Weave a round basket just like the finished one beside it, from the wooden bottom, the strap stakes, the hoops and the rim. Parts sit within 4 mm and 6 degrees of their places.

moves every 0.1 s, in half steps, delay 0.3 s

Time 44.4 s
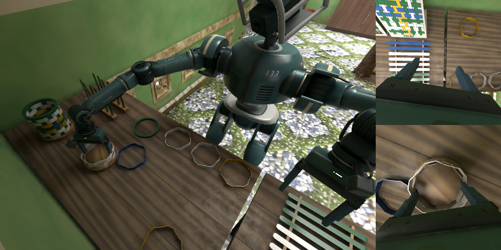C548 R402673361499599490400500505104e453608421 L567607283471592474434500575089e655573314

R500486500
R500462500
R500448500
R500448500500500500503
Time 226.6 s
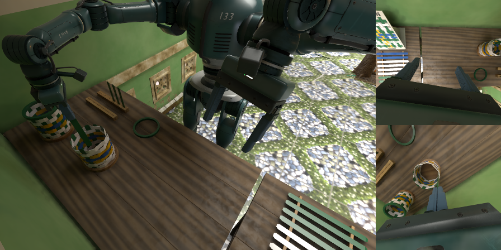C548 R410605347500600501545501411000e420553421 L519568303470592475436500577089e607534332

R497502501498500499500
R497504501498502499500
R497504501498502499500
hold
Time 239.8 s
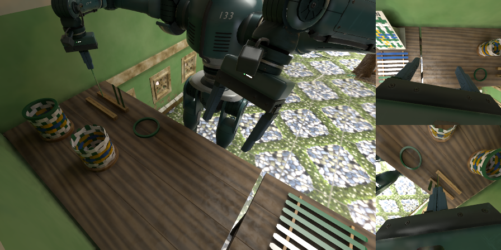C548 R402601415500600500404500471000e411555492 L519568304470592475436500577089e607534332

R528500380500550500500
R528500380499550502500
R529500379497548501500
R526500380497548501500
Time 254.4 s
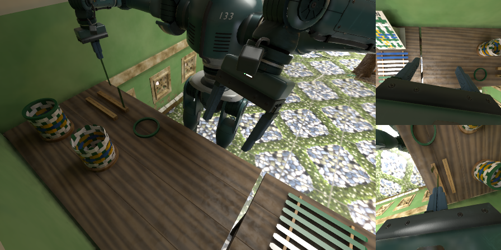C548 R403602438500600499427500431000e420560511 L519568304470592475436500577089e607534332

R523498381500536500500
R522500378498536499500
R522498378497536501500
R523498382499536502500
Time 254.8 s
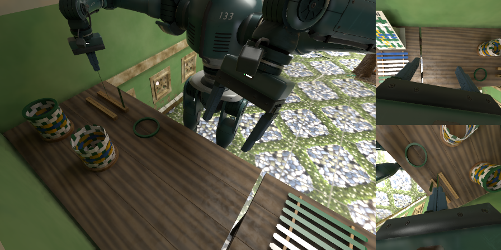C548 R408602413500600500412500453000e409554488 L519568304470592475436500577089e607534332

R523500382499536502500
R520502383497536501500e517486389
R517502393497534501500
R514504409500528500500
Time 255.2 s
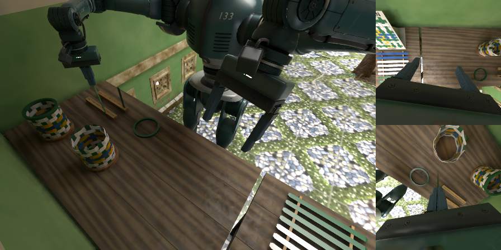C548 R413601387500600500403500477000e407550462 L519568304470592475436500577089e607534332

R510516443500518500500
R502524472497508501500
R497520492
hold
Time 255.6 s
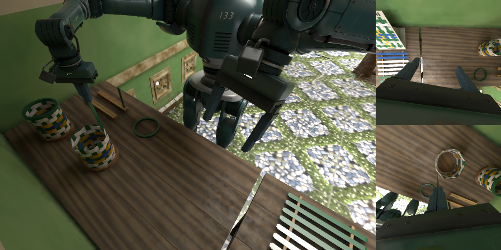C548 R418602365500600501400500501000e411549439 L519568303470592475436500577089e608533332

hold
hold
hold
hold
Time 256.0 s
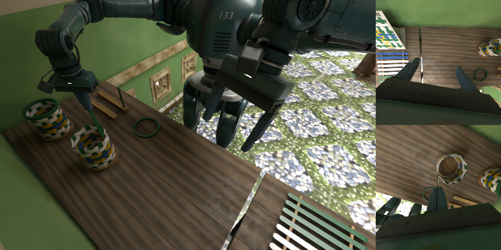C548 R418606361500600500400500505000e413550436 L519568304470592475436500577089e607533332

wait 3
R500502500
R500504500
R502504501
hold
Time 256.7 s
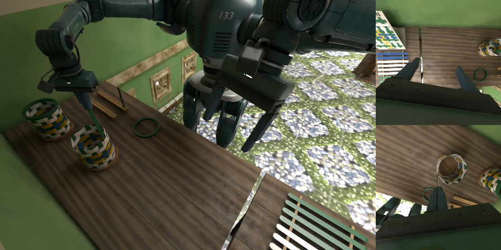C548 R418606361500600499400500505000e412550436 L519568304470592475436500577089e608533332

hold
hold
R500504500
hold
R500504500
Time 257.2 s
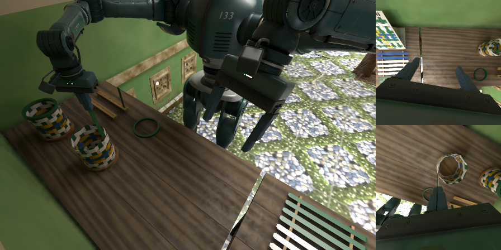C548 R418606361500600499400500505000e412550436 L519568304470592475436500577089e608533332

hold
hold
hold
hold
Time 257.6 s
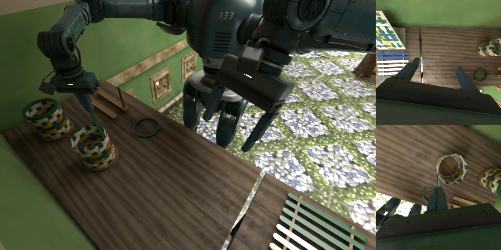C548 R418607361500600499400500505000e412551436 L519568304470592475436500577089e608533332

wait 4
R500502500 L500502500
R500510500e501508498 L500512500e500512500
R500524500e501522498 L500524500e500526500
R500536500e500536500 L500536500e500538500
R500546500e500544500 L500544500e500544500
R500554500e500550500 L500556500e503548499
R500550500e500546500 L500552500e501546498
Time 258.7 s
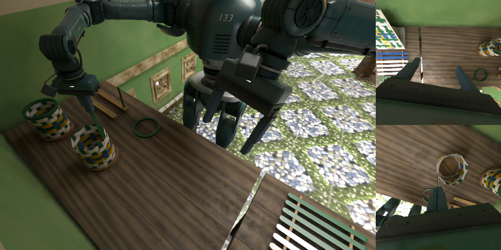C548 R418610361500600500400500505000e412553436 L519571304470592475436500577089e608536332

R500542500e500540500 L500542500e500542500
R500540500e500540500 L500538500e500542500
R500542500e500544500 L500542500e500542500
R500542500e500542500 L500542500e500540500
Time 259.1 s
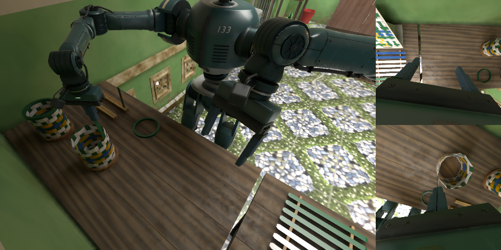C548 R418620361500600500400500505000e412563436 L519582304470592475436500577089e608546332

R500540500e500540500 L500538500e500538500
R500538500e500538500 L500538500e500538500
R500538500e500538500 L500538500e500538500
R500536500e500538500 L500538500e500538500
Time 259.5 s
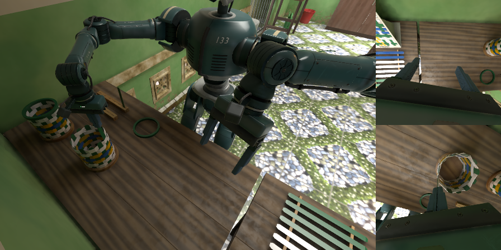C548 R418629361500600499400500505000e412572436 L519590304470592475436500577089e608555332

R500536500e500536500 L500536500e500538500
R500538500e500538500 L500538500e500538500
R500538500e500538500 L500538500e500538500
R500530500e500534500 L500530500e499534502
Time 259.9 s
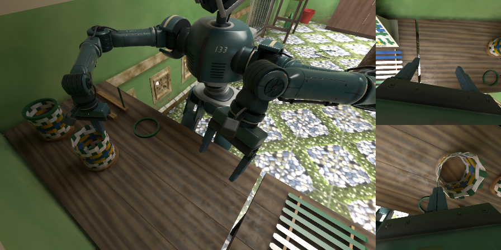C548 R418637361500600499400500505000e412580436 L519599304470592475436500577089e608563332

R500518500e500524500 L500516500e497526501
hold
hold
hold
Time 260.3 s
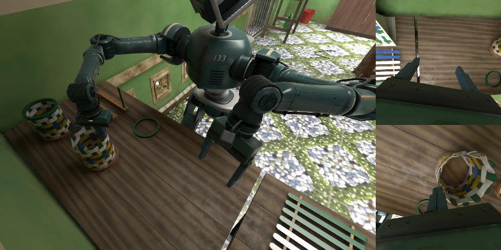C548 R418645361500600500400500505000e412588436 L519606304470592475436500577089e608571332

hold
hold
R500500500500500500515
hold
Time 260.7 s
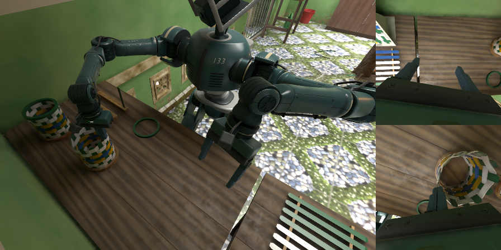C548 R418646361500600500400500505000e412589436 L519607304470592475436500577089e607572332

hold
hold
hold
hold
R498478508
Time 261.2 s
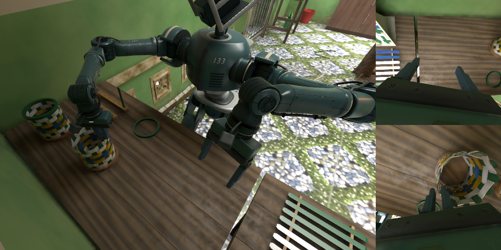C548 R418646361500600500400500505015e412589436 L519607304470592475436500577089e607572332

R498458523500494500500
R494464559500480500504
R492484596500466500500
R487494616500460500500
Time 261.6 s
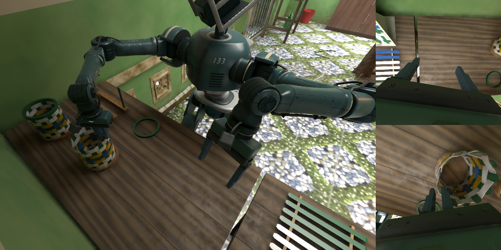C548 R418644362500600500400500505015e412588437 L519607303470592475436500577089e608572332

R488496623501458498500
R488498623503458499500
R489498621502458501500
R490498624500456500500
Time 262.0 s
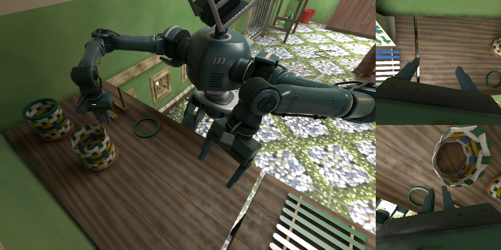C548 R416639379499600499401499484019e408587454 L519607304470592475436500577089e608572332

R490498624501456498505
R489498625503458499500
R487498625503458499500
R489500621503460499500
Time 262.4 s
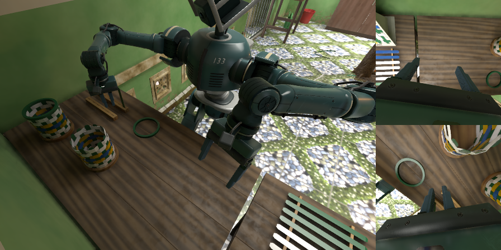C548 R414638405499600499411499454019e408591480 L519607304470592475436500577089e608572332

R491504613503464499500
R492512582502472501500
R495520553500478500500
R497516525501488498503e519514520
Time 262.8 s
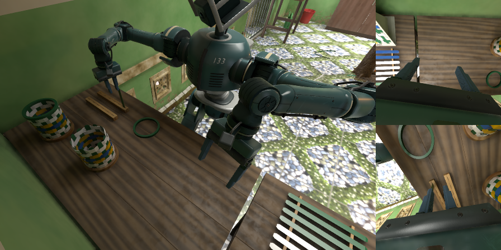C548 R412638431500600499429499430024e417596505 L519607304470592475436500577089e608572332

hold
R499500502502500501494
hold
hold
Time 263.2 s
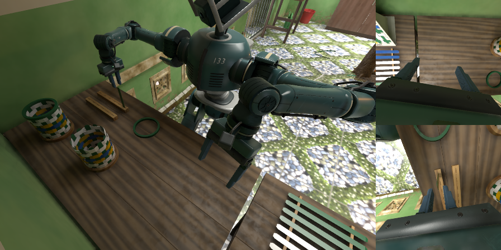C548 R411641444500600499441499419027e425600516 L519607304470592475436500577089e607572332

hold
hold
R499512497
R499524497
R497528496
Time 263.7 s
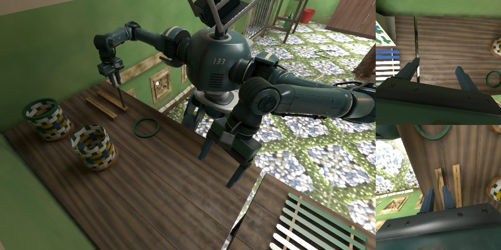C548 R411641444500600500441500419021e425600516 L519607304470592475436500577089e607573332

R499522497
R499512497
hold
R500500500
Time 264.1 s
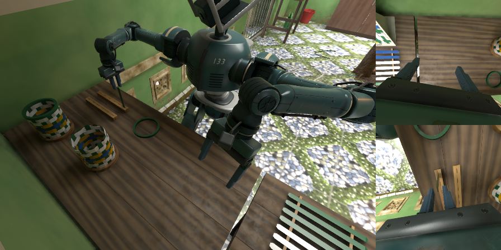C548 R410645443500600500441500419021e425600516 L519607304470592475436500577089e607573332

R500500500500500500479
hold
hold
hold
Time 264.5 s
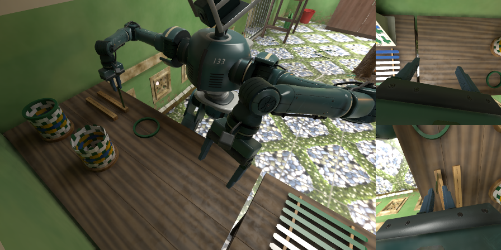C548 R410646443500600500441500419021e425600516 L519607304470592475436500577089e607573332

hold
hold
hold
hold
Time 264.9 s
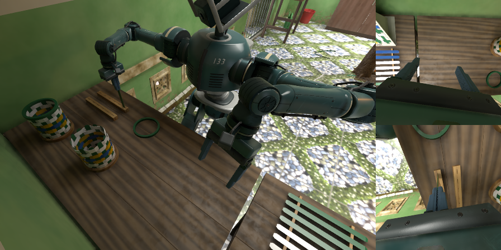C548 R410646443500600500441500419001e425600516 L519607304470592475436500577089e607573332

R500498500 L500498500
R500488500e500490500 L500488500e500484500
R500474500e500474500 L500474500e500470500
R500462500e502460501 L500462500e500460500
R502454501e500456500 L500454500e500456500
R500444500e500454500 L500444500e497452501
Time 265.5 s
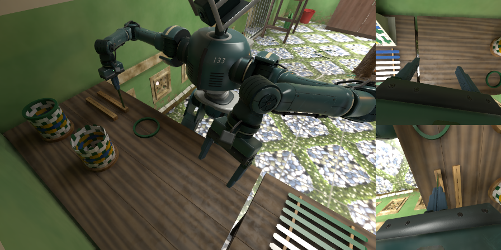C548 R410644443500600500441500419000e425599516 L519605303470592475436500577089e607572332

R500450500e500458500 L500450500e497456501
R500460500e500462500 L500458500e500460500
R500462500e500460500 L500462500e500460500
R500458500e500458500 L500460500e500458500
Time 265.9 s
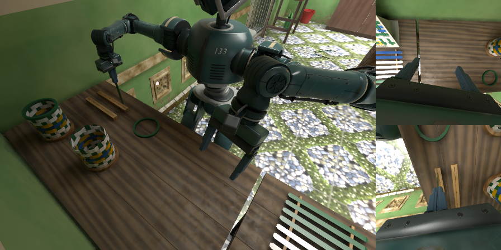C548 R410633443500600500441500419000e425590516 L519594303470592475436500577089e607562332

R500458500e500458500 L500458500e500458500
R500458500e500458500 L500458500e500458500
R500460500e500458500 L500460500e500460500
R500462500e500462500 L500462500e500462500
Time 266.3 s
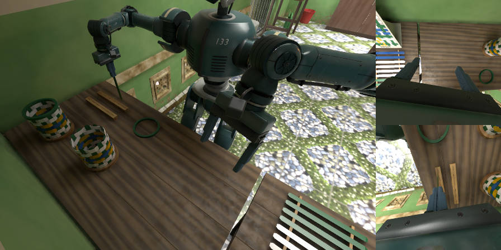C548 R410625443500600500441500419000e425582516 L519586303470592475436500577089e607553332

R500464500e500464500 L500464500e500464500
R500464500e500464500 L500464500e500462500
R500462500e500462500 L500464500e500462500
R500464500e500460500 L500464500e500462500
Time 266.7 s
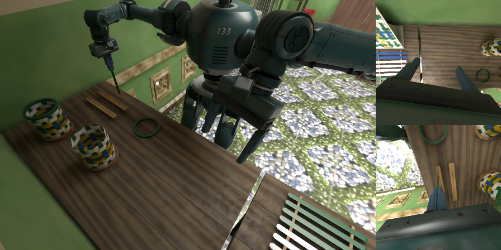C548 R410616443500600500441500419000e425573516 L519577303470592475436500577089e607545332

R500472500e502462501 L500472500e503466499
R500484500e502474501 L500484500e503476499
hold
hold
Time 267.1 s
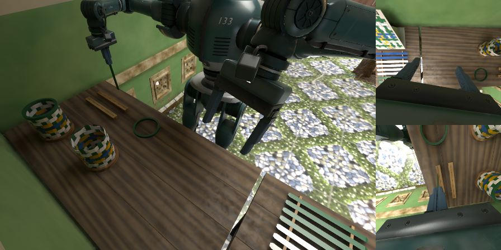C548 R410609443500600500441500419000e425565516 L519569304470592475436500577089e607537332

hold
hold
R501496498500502500500
R501478494500506500500
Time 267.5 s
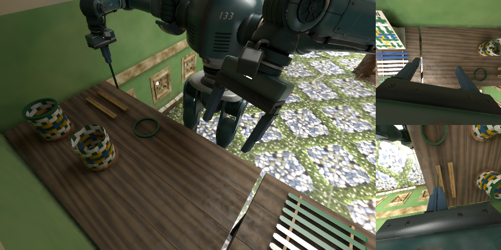C548 R410608443500600500441500419000e425562516 L519569303470592475436500577089e608534332

R500460480500510500500
R504466444500514500500
R508484409500518500500
R508498389500518500500
R509500383500520500500
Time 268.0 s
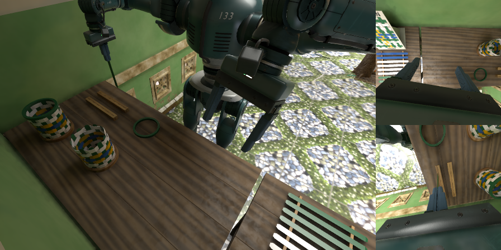C548 R410603441500600500438500422000e423561514 L519568304470592475436500577089e607534332

R511500379498520499500
R510500381498520499500
R510500381499520502500e479476381
R509500383499520502500e489476382
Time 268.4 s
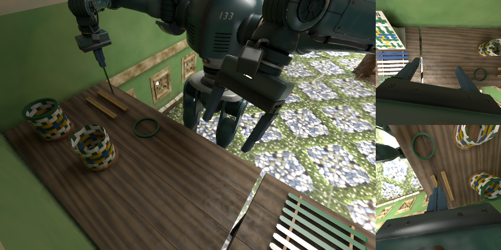C548 R412602420500600500428500431000e412555494 L519568303470592475436500577089e607534332

R508498380497520501500e499480380
R509500383498520499500
R508502395499518502500
R505506414499514502500
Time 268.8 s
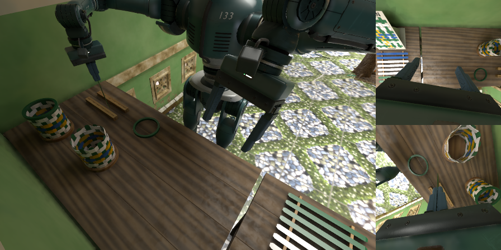C548 R414602394500600500418500442000e407550469 L519568303470592475436500577089e607534332

R502516445497508501500
R499524473497504501500
R497518492
R499508497
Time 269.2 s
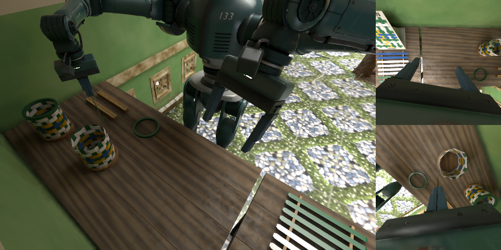C548 R416602372500600501412500453000e409549447 L519568303470592475436500577089e607534332

hold
hold
R498502504
R497504505501502498500
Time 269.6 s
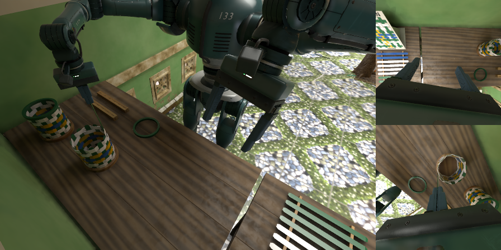C548 R416606369500600500411500455000e410550444 L519568304470592475436500577089e607534332

hold
hold
hold
R500502500
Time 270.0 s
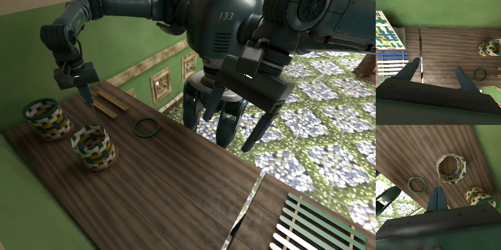C548 R416606369500600500411500455000e410551444 L519568304470592475436500577089e607534332

R500504500
hold
hold
hold
hold
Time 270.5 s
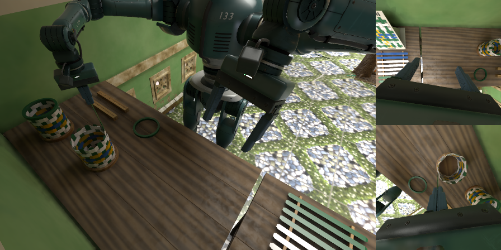C548 R416607369500600500410500455000e410551444 L519568304470592475436500577089e607534332

hold
hold
hold
hold
R500502500
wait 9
R500502500 L500502500
R500512500e501508498 L500512500e500510500
R500524500e501522498 L500524500e500524500
R500536500e501536498 L500536500e500538500
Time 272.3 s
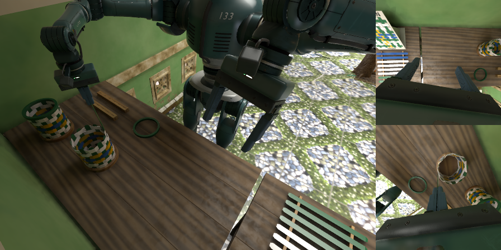C548 R416607369500600500410500455000e410551444 L519568303470592475436500577089e607534332

R500546500e500544500 L500546500e500546500
R500556500e500550500 L500556500e503550499
R500554500e500548500 L500554500e503548499
R500548500e501546498 L500546500e500544500
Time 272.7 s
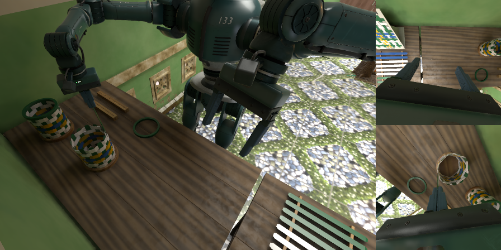C548 R416612369500600500410500455000e410555444 L519573304470592475436500577089e607538332

R500544500e500544500 L500544500e500544500
R500542500e500544500 L500544500e500544500
R500542500e500544500 L500544500e500544500
R500540500e500542500 L500540500e500542500
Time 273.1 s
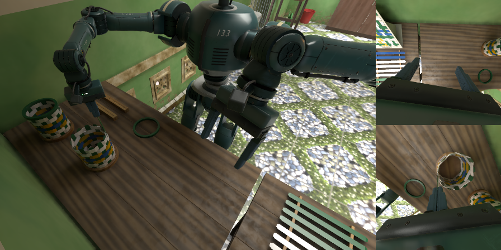C548 R416623369500600500410500455000e410566444 L519584303470592475436500577089e608549332

R500540500e500542500 L500538500e500542500
R500542500e500542500 L500540500e500542500
R500544500e500542500 L500544500e500542500
R500540500e500540500 L500542500e500540500
